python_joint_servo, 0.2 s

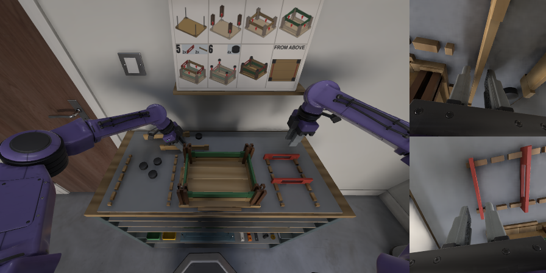R joints 112 62 72 92 -44 -111 -25, 531 -361 142, 0 0 -100, -100 2 0, 26. L joints 100 30 63 74 -33 -68 -43, 595 96 37, -1 -42 -91, 100 -2 0, 26. Torso joints 754. Base. Camera 130 -1 591, 69 -1 -72, -1 -100 0
right.servo_j([1.953, 1.091, 1.249, 1.599, -0.769, -1.934, -0.440])
right.gripper.move(0.026)
left.servo_j([1.749, 0.521, 1.097, 1.296, -0.580, -1.178, -0.749])
left.gripper.move(0.026)
torso.move(0.754)
base.move(0.000, 0.000, 0.000)

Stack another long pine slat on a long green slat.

left.gripper.move(0.000)
